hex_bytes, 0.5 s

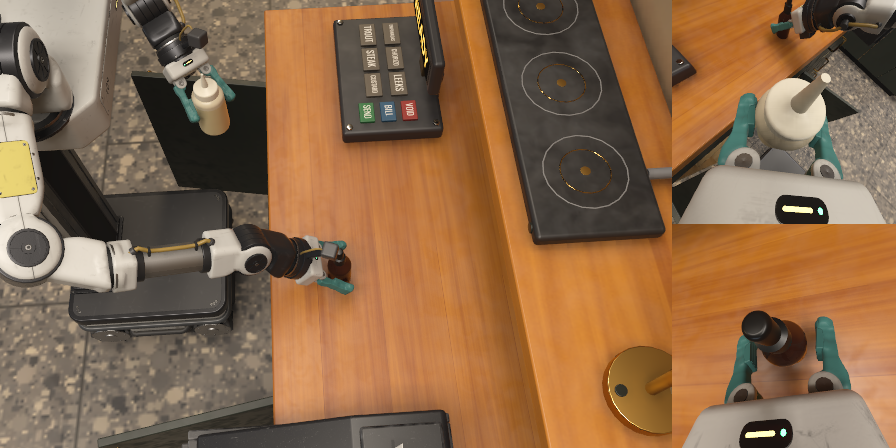R 7 1074 454, 76 64 12, 15 0 -99, 66. L -219 935 700, 51 57 -64, -78 0 -63, 57. Camera 2013, 0 89 45, 100 0 0

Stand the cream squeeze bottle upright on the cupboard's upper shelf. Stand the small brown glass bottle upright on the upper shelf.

8017FE7FD8077FA8018F57FF8047FB7FF800800481
